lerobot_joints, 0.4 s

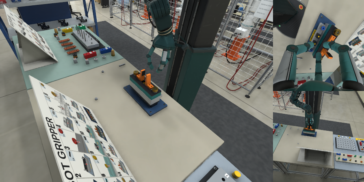R joints -82 -40 138 24 -104 58, 75 98 158, 20 25 -95, 87 41 29, 32, tips 0 -25 153, 21 12 152, -21 12 153. Torso joints 844. Base. Camera 268 658 551, -13 -72 -68, -99 15 4
{"j1.pos": -82.5, "j2.pos": -40.3, "j3.pos": 138.3, "j4.pos": 23.8, "j5.pos": -104.5, "j6.pos": 58.2, "grip.pos": 22, "thumb_x.pos": 0.0, "thumb_y.pos": -24.5, "thumb_z.pos": 152.7, "index_x.pos": 21.1, "index_y.pos": 12.2, "index_z.pos": 152.3, "middle_x.pos": -20.9, "middle_y.pos": 12.1, "middle_z.pos": 152.5, "t1.pos": 844.0, "forward.pos": 0.0, "left.pos": 0.0, "turn_left.pos": 0.0}

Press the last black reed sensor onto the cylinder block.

{"j1.pos": -85.1, "j2.pos": -40.3, "j3.pos": 138.4, "j4.pos": 23.9, "j5.pos": -103.4, "j6.pos": 60.6, "grip.pos": 22, "thumb_x.pos": 0.0, "thumb_y.pos": -24.5, "thumb_z.pos": 152.7, "index_x.pos": 21.4, "index_y.pos": 11.9, "index_z.pos": 152.3, "middle_x.pos": -20.5, "middle_y.pos": 12.4, "middle_z.pos": 152.6, "t1.pos": 844.0, "forward.pos": -58.6, "left.pos": 0.0, "turn_left.pos": 0.0}
